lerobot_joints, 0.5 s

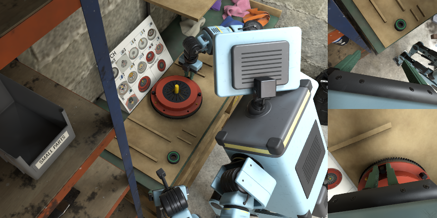R joints 135 40 -94 99 -81 92 -26, 536 -199 72, 0 0 -100, -99 10 0, 21. L joints 149 115 -79 138 119 -93 -15, 289 398 155, 33 -35 -88, -72 -70 0, 110. Torso joints 301. Base. Camera 89 724 1237, 31 -48 -82, -84 -55 0
{"right_j1.pos": 134.9, "right_j2.pos": 40.3, "right_j3.pos": -94.0, "right_j4.pos": 98.6, "right_j5.pos": -81.0, "right_j6.pos": 92.0, "right_j7.pos": -26.0, "right_grip.pos": 19, "left_j1.pos": 149.3, "left_j2.pos": 114.7, "left_j3.pos": -78.5, "left_j4.pos": 138.1, "left_j5.pos": 119.0, "left_j6.pos": -93.2, "left_j7.pos": -15.4, "left_grip.pos": 100, "t1.pos": 300.6, "forward.pos": 0.0, "left.pos": 0.0, "turn_left.pos": 0.0}

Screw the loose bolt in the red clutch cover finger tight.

{"right_j1.pos": 133.4, "right_j2.pos": 40.1, "right_j3.pos": -92.6, "right_j4.pos": 97.8, "right_j5.pos": -82.1, "right_j6.pos": 92.5, "right_j7.pos": -62.1, "right_grip.pos": 19, "left_j1.pos": 149.1, "left_j2.pos": 114.9, "left_j3.pos": -78.9, "left_j4.pos": 138.3, "left_j5.pos": 118.7, "left_j6.pos": -92.9, "left_j7.pos": -15.6, "left_grip.pos": 100, "t1.pos": 302.7, "forward.pos": 0.0, "left.pos": 0.1, "turn_left.pos": 0.0}
